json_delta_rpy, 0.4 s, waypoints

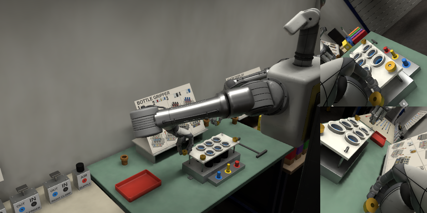R 604 -234 129, 1 -1 -100, 8 100 -1, 22, tips 15 31 134, 26 69 135, 7 68 135, -11 46 60. L 474 180 163, 0 0 -100, 14 99 0, 21, tips 15 -30 134, 26 -68 136, 7 -68 135, -11 -46 61. Base. Camera -432 1122 1016, 69 -59 -42, -66 -75 -1

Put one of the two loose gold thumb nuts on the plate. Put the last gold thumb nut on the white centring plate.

{"right": {"position": {"x": -78.6, "y": 52.5, "z": 35.3}, "rotation": {"roll": 0.7, "pitch": 0.9, "yaw": 16.2}, "grip": 0.07, "thumb": {"thumb_x": 0.0, "thumb_y": 15.0, "thumb_z": -4.0}, "index": {"index_x": -1.3, "index_y": -7.7, "index_z": -2.1}, "middle": {"middle_x": -0.3, "middle_y": -7.7, "middle_z": -2.9}, "ring": {"ring_x": 0.0, "ring_y": -0.3, "ring_z": -0.3}}, "left": {"position": {"x": 16.1, "y": -58.0, "z": 14.6}, "rotation": {"roll": -0.3, "pitch": -0.2, "yaw": 17.9}, "grip": 0.06, "thumb": {"thumb_x": 2.0, "thumb_y": -19.9, "thumb_z": -4.9}, "index": {"index_x": -2.2, "index_y": 11.0, "index_z": -3.7}, "middle": {"middle_x": -0.4, "middle_y": 7.9, "middle_z": -3.0}, "ring": {"ring_x": 0.0, "ring_y": 0.5, "ring_z": 0.6}}}
